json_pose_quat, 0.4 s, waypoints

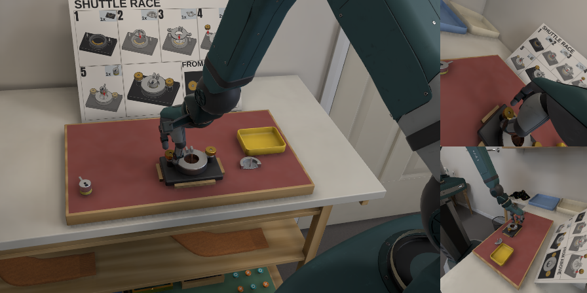R 614 39 79, 1 8 -100, 100 -7 0, 21, tips 15 22 124, 16 72 125, 6 43 74. Base. Camera -46 398 689, 63 -47 -62, -53 -84 9
{"arm": {"position": [0.614, 0.039, 0.079], "rotation": [0.025, -0.729, -0.683, -0.029], "gripper": 0.021, "thumb": [0.015, 0.022, 0.124], "index": [0.016, 0.072, 0.125], "middle": [0.006, 0.043, 0.074]}, "base": [0.000, 0.000, 0.000]}

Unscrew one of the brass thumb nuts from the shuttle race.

{"arm": {"position": [0.613, 0.038, 0.078], "rotation": [0.103, -0.835, -0.514, -0.170], "index": [0.015, 0.072, 0.125], "middle": [0.006, 0.044, 0.074]}}
